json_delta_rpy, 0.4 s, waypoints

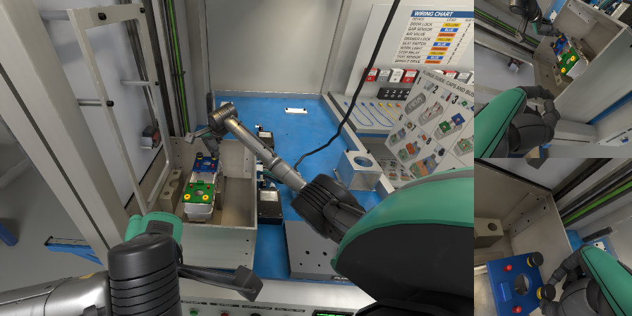R 645 -360 983, 1 -20 -98, 100 0 1, 9, tips 15 29 124, 15 62 126, 7 44 73, -10 40 65, -21 39 58. L 320 -62 1072, 26 25 -93, -83 55 -9, 0, tips 33 -78 95, 29 -110 121, 5 -40 64, -10 -37 59, -22 -38 54. Base. Head -36 36. Camera 84 -51 1438, 65 -47 -60, -58 -81 2

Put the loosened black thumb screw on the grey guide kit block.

{"right": {"position": {"x": -0.1, "y": 0.8, "z": 0.3}, "rotation": {"roll": 0.6, "pitch": -0.1, "yaw": 39.2}, "grip": 0.00, "thumb": {"thumb_x": 0.8, "thumb_y": 16.7, "thumb_z": -5.0}, "index": {"index_x": 3.0, "index_y": -16.7, "index_z": -6.0}, "middle": {"middle_x": 0.0, "middle_y": 0.0, "middle_z": -3.8}, "ring": {"ring_x": 0.0, "ring_y": -0.1, "ring_z": -4.0}, "little": {"little_x": 0.9, "little_y": 0.6, "little_z": -3.9}}, "left": {"position": {"x": -0.5, "y": -0.1, "z": 0.2}, "rotation": {"roll": 0.0, "pitch": 0.0, "yaw": -0.1}, "thumb": {"thumb_x": 0.2, "thumb_y": -0.3, "thumb_z": 0.4}, "index": {"index_x": 0.6, "index_y": 0.5, "index_z": 0.0}, "middle": {"middle_x": 0.0, "middle_y": 0.0, "middle_z": -0.1}, "ring": {"ring_x": 0.2, "ring_y": -0.2, "ring_z": 0.7}, "little": {"little_x": 0.1, "little_y": 0.0, "little_z": -0.1}}, "base": {"forward": 0.0, "left": 0.1, "turn_left": 0.0}}
